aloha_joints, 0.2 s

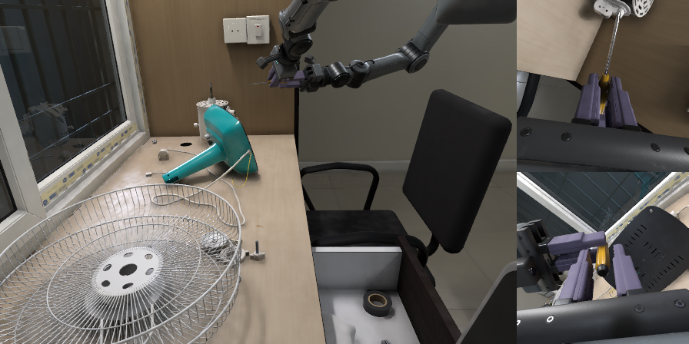R joints 28 19 -67 94 9 -3 -108, 512 147 260, 59 81 0, 62 -45 -64, 28. L joints 77 65 -101 119 -20 -22 -2, 532 182 264, 62 -45 -64, 52 -38 77, 14. Torso joints 487. Base. Camera -49 1216 461, 49 -78 -40, -85 -52 -3
[1.338, 1.140, -1.756, 2.081, -0.347, -0.385, -0.042, 0.14, 0.481, 0.332, -1.176, 1.636, 0.156, -0.056, -1.877, 0.29, 0.487, 0.000, 0.000, 0.000]

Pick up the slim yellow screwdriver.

[1.338, 1.140, -1.756, 2.081, -0.347, -0.384, -0.042, 0.00, 0.482, 0.333, -1.177, 1.636, 0.155, -0.058, -1.879, 0.00, 0.487, 0.000, 0.000, 0.000]
